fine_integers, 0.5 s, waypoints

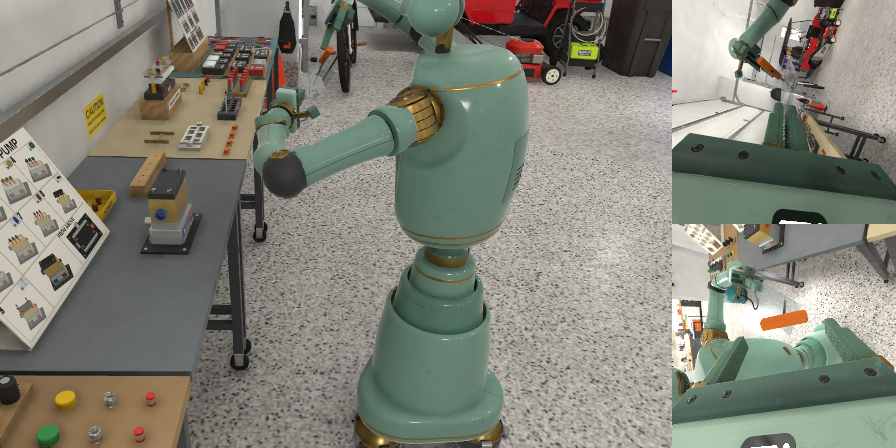R 477 -195 1226, -9 76 -65, 58 -49 -65, 101. L 444 59 1119, 15 -98 12, 2 -12 -99, 5. Base. Camera -258 1400 1567, 35 -80 -49, -91 -42 4
47724,-19491,122650,-21590,-7393,-2231,10139,44381,5914,111855,-1471,20065,-22668,470,0,0,0

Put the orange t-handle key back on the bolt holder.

47710,-19486,122658,-21591,-7393,-2233,10139,44370,5916,111907,-1469,19996,-22726,0,234,152,125
